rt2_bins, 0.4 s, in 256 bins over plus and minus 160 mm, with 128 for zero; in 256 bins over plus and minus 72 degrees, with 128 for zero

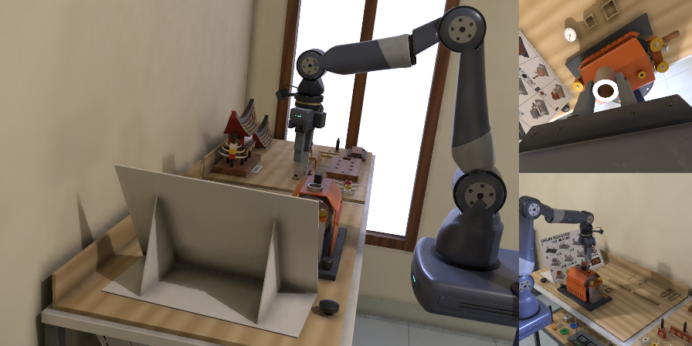R 479 -36 260, 1 0 -100, -26 -97 0, 34. Base. Camera 350 1411 634, 15 -95 -28, -98 -18 9

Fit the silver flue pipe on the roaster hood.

0 94 154 122 128 128 146 198 128 128 128
